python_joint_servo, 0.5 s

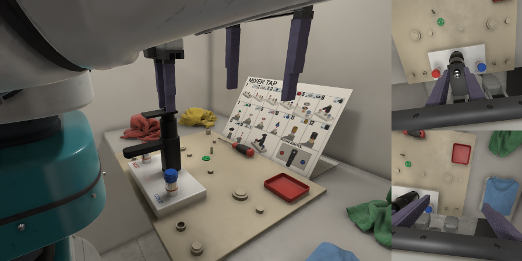R joints 100 30 -71 99 -77 112 -107, 423 -122 313, 0 0 -100, 0 -100 0, 128. L joints 104 34 -83 122 107 -96 90, 332 99 246, 0 0 -100, 0 -100 0, 34. Torso joints 357. Base. Camera 117 -397 382, 49 79 -36, 85 -53 -2
right.servo_j([1.740, 0.525, -1.236, 1.726, -1.346, 1.956, -1.871])
right.gripper.move(0.128)
left.servo_j([1.813, 0.587, -1.457, 2.123, 1.874, -1.675, 1.565])
left.gripper.move(0.034)
torso.move(0.357)
base.move(0.000, 0.000, 0.000)

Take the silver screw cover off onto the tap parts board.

right.servo_j([1.740, 0.524, -1.237, 1.725, -1.346, 1.956, -1.872])
left.servo_j([1.806, 0.593, -1.458, 2.131, 1.863, -1.665, 1.566])
left.gripper.move(0.000)
